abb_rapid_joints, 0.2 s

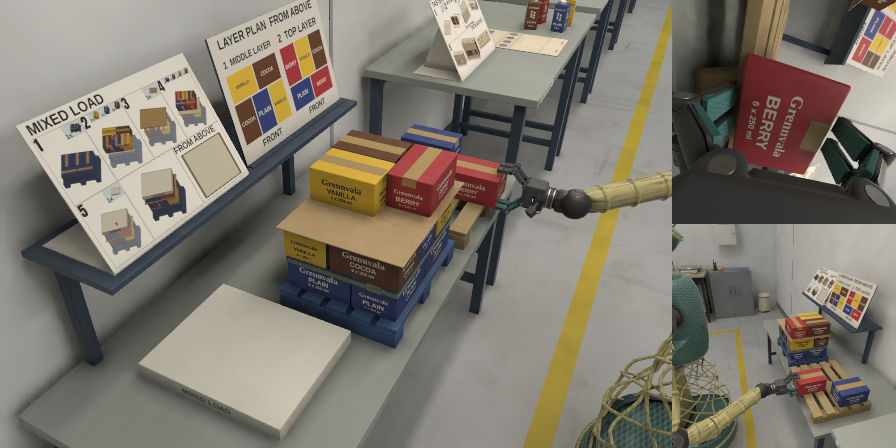R joints 21 48 124 110 -56 38 12, 761 -177 108, 97 24 0, 0 0 100, 112. Torso joints 607. Base. Camera 65 1311 1040, 55 -61 -56, -74 -67 0
MoveAbsJ [21.0,47.7,124.5,110.3,-55.8,38.4,11.9], vmax, fine, tool0;
g_MoveTo 111.8;
Set_torso [607.3];
Set_base [0.0,0.0,0.0];

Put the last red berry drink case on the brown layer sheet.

MoveAbsJ [21.1,47.6,124.6,110.2,-55.4,38.2,11.6], vmax, fine, tool0;
Set_base [0.1,0.0,0.0];
